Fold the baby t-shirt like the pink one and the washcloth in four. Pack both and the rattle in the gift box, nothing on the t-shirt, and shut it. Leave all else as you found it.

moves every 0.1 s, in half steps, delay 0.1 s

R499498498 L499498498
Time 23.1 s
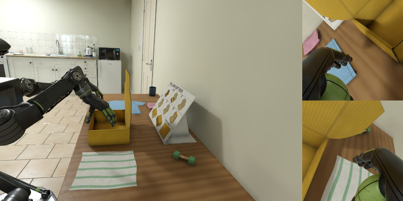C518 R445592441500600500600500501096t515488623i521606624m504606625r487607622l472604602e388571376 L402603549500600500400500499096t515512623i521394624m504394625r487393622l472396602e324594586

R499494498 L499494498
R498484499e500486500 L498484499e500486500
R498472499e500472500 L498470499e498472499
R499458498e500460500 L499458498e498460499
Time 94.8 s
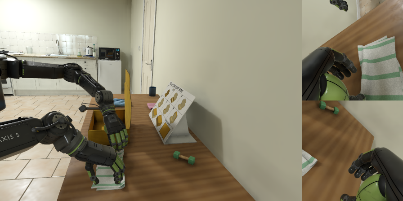C518 R469601361510599501595490531041t515519624i521575625m504575626r488575622l472578610e405546284 L463611419511599497454508589042t515482624i521425625m504425626r488424621l472422609e395547493

R492478464498500514500 L493492475506546514500
R493484475499500510500 L492494483504532509500
L495496494501514502500
L498498501502504501500
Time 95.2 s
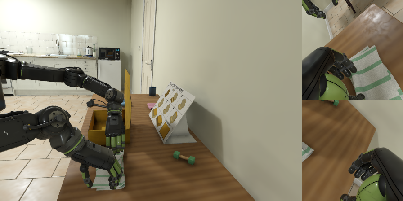C518 R467598353500600500595500531041t515519624i521575625m504575626r488575622l472578610e401542281 L462610414500600499484501599042t515482624i521425625m504425626r488424621l472422609e400550482

L497498503
hold
Lm500499500
L498516499t500505500i500495500m500495500r500495500l500495500
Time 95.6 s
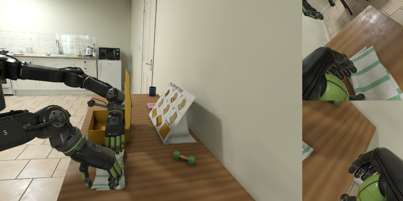C518 R467597353500600500595500531041t515519624i521575625m504575626r488575622l472578610e401542281 L461610414500600500486500599042t515482624i521425625m504425626r488424621l472422609e401550481

L497544497e501522488
L495568496m500496500e501534482
L495576494e498540477
L497564495
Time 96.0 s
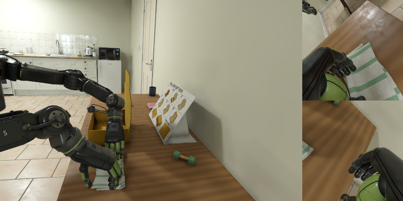C518 R467597353500600500595500531041t515519624i521575625m504575626r488575622l472578610e401543281 L461619413500600500486500599051t515486624i521420625m504420626r488420621l472417609e401554479

L497546495
L498522499
L496506501
hold
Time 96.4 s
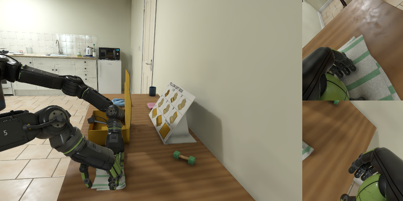C518 R467597353500600500595500531041t515519624i521575625m504575626r488575622l472578610e401542281 L461629412500600500486500599051t515487624i521420625m504421625r488419621l472417609e400560475

Lm500498500
Lt500498500i500501500m500501500r500501500l500502500
Lt500494500i500505500m500505500r500505500l500506500
Lm500504500
L496504505i500505500m500505500r500505500l500506500
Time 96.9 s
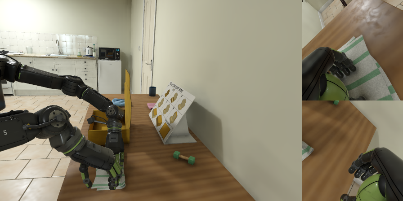C518 R467597353500600500595500531041t515519624i521575625m504575626r488575622l472578610e402542281 L461629412500600500486500599048t515485624i521422625m504423625r488422621l472421609e400560476

Lt500495500i500505500m500505500r500504500l501506500
Li500505500r500504500l501506500
Lt500496500i500505500m500505500r500504500l500505500
Lt500495500i500505500m500505500r500504500l500505500
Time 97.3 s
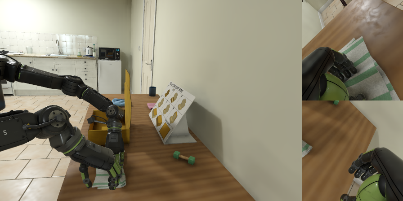C518 R467597353500600500595500531041t515519624i521575625m504575626r488575622l472578610e402542281 L461629412500600500486500599039t515481625i521427625m504428625r488427621l473428609e400560476

Lt500495500i500505500r500504500l500505500
Lt500494500i500505500m500505500r500504500l500505500
Lt500494500i500505500m500505500r500504500l500505500
Lt501494500i500506500r500504500l500505500
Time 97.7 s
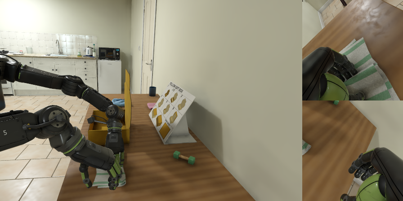C518 R467597353500600500595500531041t515519624i521575625m504575626r488575622l472578610e402542281 L461629412500600500486500599030t514478625i521432626m504433625r488432621l472434609e400560476

Lt501493500i500505500m500505500r500504500l500505500
Lt501493500i500506500m500505500r500504500l500505500
Lt500493500i500506500m500505500r500504500l500505500
Lt500493499i500506500m500505500r500504500l500505500
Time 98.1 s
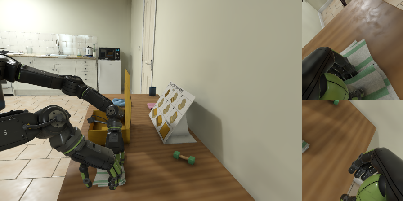C518 R467597353500600500595500531041t515519624i521575625m504575626r488575622l472578610e402542281 L461629412500600500486500599019t515472625i521438626m504439625r488437621l472440609e400560476

Lt500493499i500506500m500505500r500504500l500505500
Lt500493499i500506499m500505500r500504500l500505500
Li500506500m500505500r500504500l500505500
Lt500496500i500506500m500505500r500504500l500505500
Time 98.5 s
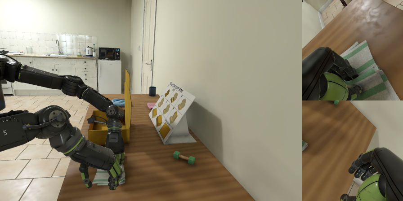C518 R467597353500600500595500531041t515519624i521575625m504575626r488575622l472578610e402542281 L461629412500600500486500599005t515465624i521445625m504445625r488442621l472446609e400560475

L494496505t500496500i500505500m500505500r500504500l501504500
L496466505t500495500i500506498m500505500r500504500
L496430507t501493499m500506499r500504500
L494404513t501495499i500504499m500502499r500507500l500501500e499446533
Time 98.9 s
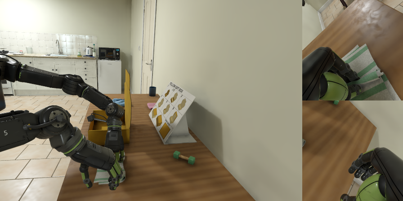C518 R467597353500600500595500531041t515519624i521575625m504575626r488575622l472578610e402542281 L461624413500600500486500599001t514465625i521450625m504449626r488446621l473451609e400559477

L487398523500498500500t501489497i500505498m500503498e494440542
L479396536500496500500t502484495i499507497m501504497e485442550
L476408541t502482495i499508497e479450550
L483444528500498500500t502482494
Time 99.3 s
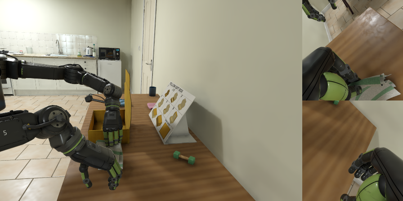C518 R467597353500600500595500531041t515519624i521575625m504575626r488575622l472578610e401542281 L458603418501600500484500599000t514465626i521452625m504450626r488452621l472451609e399547486

hold
Lm500505498
hold
hold
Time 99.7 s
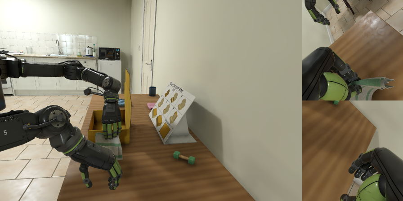C518 R467597353500600500595500531041t515519624i521575625m504575626r488575622l472578610e401542281 L457599420500600500484500599000t515464625i521450625m504450626r488453621l473451609e397543490

hold
hold
hold
hold
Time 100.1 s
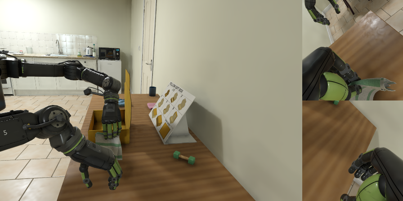C518 R467597353500600500595500531041t515519624i521575625m504575626r488575622l472578610e401542281 L457599420500600500484500599000t515465625i521450625m504450626r488453621l473451609e397543490

hold
hold
hold
hold
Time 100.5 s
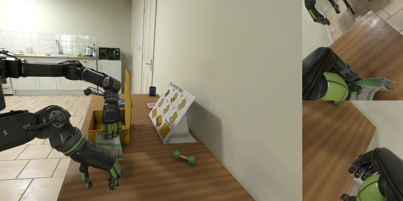C518 R467597353500600500595500531041t515519624i521575625m504575626r488575622l472578610e401542281 L457599420500600500484500599000t515465625i521450625m504450626r488453621l473451609e397543490

hold
hold
hold
hold
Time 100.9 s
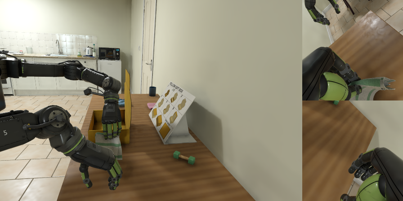C518 R467597353500600500595500531041t515519624i521575625m504575626r488575622l472578610e401542281 L457599420500600500484500599000t515465625i521450625m504450626r488453621l473451609e397543490

hold
hold
hold
hold
hold
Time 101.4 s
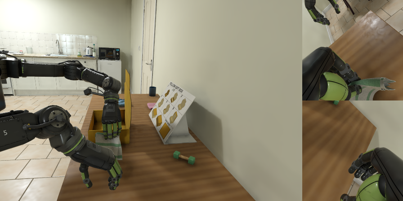C518 R467597353500600500595500531041t515519624i521575625m504575626r488575622l472578610e401542281 L457599420500600500484500599000t515465625i521450625m504450626r488453621l473451609e397543490

hold
hold
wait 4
L493460523500498500500
L487424546500496500500
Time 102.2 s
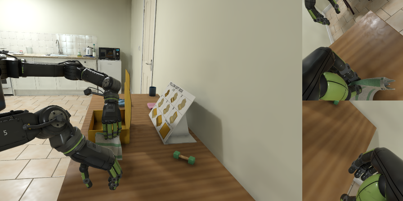C518 R467597353500600500595500531041t515519624i521575625m504575626r488575622l472578610e401542281 L457599421500600501484499599000t515465625i521450625m504450626r488453621l473451609e397543490

L477408564498494499500
L471416573e460458551
L473430586499496502500
L476448597
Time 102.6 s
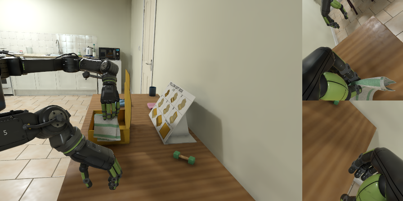C518 R467597353500600500595500531041t515519624i521575625m504575626r488575622l472578610e401542281 L452581435501600500480500598000t515465625i521450625m504450626r488453621l473451609e390535500

L473472607
L470490612500500500500
L472498611e448502541
L475496607e455498533
